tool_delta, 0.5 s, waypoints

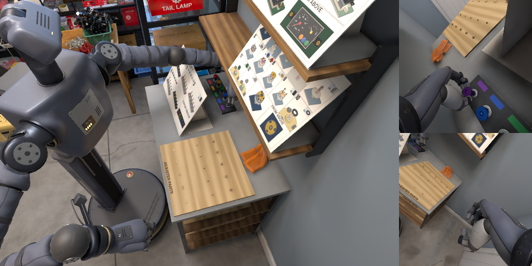R -177 730 164, 0 100 1, 93 0 38, 11, tips 17 28 107, 17 66 108, 6 43 74, -10 40 66, -21 39 60. L 162 1015 956, -1 99 14, -10 -14 99, 20, tips 14 -29 124, 23 -64 125, 7 -65 125, -10 -43 56, -22 -42 51. Base. Camera 1082, -1 81 58, 100 1 0

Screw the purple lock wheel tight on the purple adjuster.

R499500500500500499501t500500500i500500500m500500499r500500500l500500499 L500500498500505467505t500503500i500497500m500497500r499500500l501501500 B500500500
